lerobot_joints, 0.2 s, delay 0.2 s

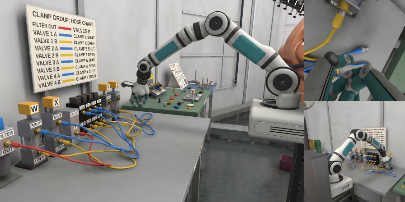R joints 2 43 80 -17 39 122, 771 -72 84, 31 -20 -93, -38 -92 7, 24, tips 0 -16 147, -20 6 93, 17 23 147, -9 13 147, 12 4 124. Torso joints 670. Base. Camera 160 1069 393, 40 -89 -22, -91 -41 1
{"j1.pos": 2.0, "j2.pos": 43.4, "j3.pos": 79.8, "j4.pos": -17.5, "j5.pos": 39.0, "j6.pos": 121.6, "grip.pos": 15, "thumb_x.pos": 0.0, "thumb_y.pos": -16.1, "thumb_z.pos": 147.1, "index_x.pos": -20.0, "index_y.pos": 6.3, "index_z.pos": 93.2, "middle_x.pos": 16.7, "middle_y.pos": 23.1, "middle_z.pos": 146.9, "ring_x.pos": -9.3, "ring_y.pos": 12.6, "ring_z.pos": 146.7, "little_x.pos": 12.5, "little_y.pos": 3.9, "little_z.pos": 123.7, "t1.pos": 670.4, "forward.pos": 0.0, "left.pos": 0.0, "turn_left.pos": 0.0}

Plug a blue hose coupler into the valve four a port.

{"j1.pos": 2.7, "j2.pos": 47.0, "j3.pos": 77.4, "j4.pos": -18.9, "j5.pos": 38.0, "j6.pos": 123.4, "grip.pos": 15, "thumb_x.pos": 0.0, "thumb_y.pos": -15.9, "thumb_z.pos": 147.0, "index_x.pos": -20.0, "index_y.pos": 6.2, "index_z.pos": 93.4, "middle_x.pos": 16.6, "middle_y.pos": 23.0, "middle_z.pos": 146.9, "ring_x.pos": -9.5, "ring_y.pos": 12.6, "ring_z.pos": 146.7, "little_x.pos": 13.0, "little_y.pos": 4.6, "little_z.pos": 122.2, "t1.pos": 670.4, "forward.pos": 0.0, "left.pos": 0.0, "turn_left.pos": 0.0}
